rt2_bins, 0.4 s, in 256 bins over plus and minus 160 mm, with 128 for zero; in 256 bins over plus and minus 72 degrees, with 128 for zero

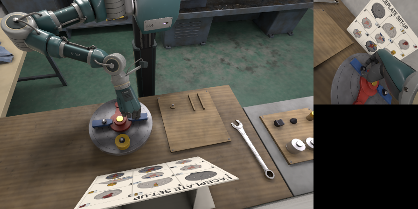R 444 -185 111, 0 0 -100, 99 16 0, 5, tips 15 33 123, 16 61 125, 7 45 62, -10 43 56, -22 42 51. Base. Camera 840 -230 734, -55 19 -82, 30 95 2

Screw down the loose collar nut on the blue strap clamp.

0 128 128 128 129 128 51 255 128 128 128 128 128 128 128 128 128 128 128 128 128 128 128 128 128 128
